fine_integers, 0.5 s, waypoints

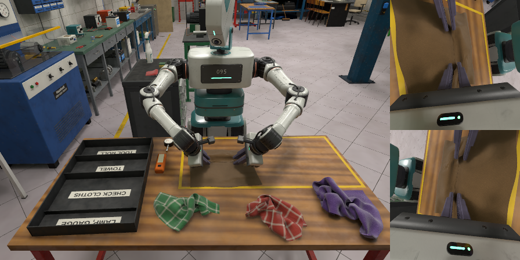R 465 -80 849, -52 34 -79, 84 0 -55, 12. L 467 52 851, -51 -34 -79, -84 0 55, 16. Base. Camera 1299 -106 1535, -85 -2 -53, -1 100 -2
46459,-7974,84887,-18491,-16684,2189,1170,46661,5174,85121,18539,-16604,-2134,1576,0,0,0

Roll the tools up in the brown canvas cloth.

47910,-8268,86948,-18871,-17374,1217,3070,47742,5668,87134,18989,-17333,-1175,2982,-5,2,-1
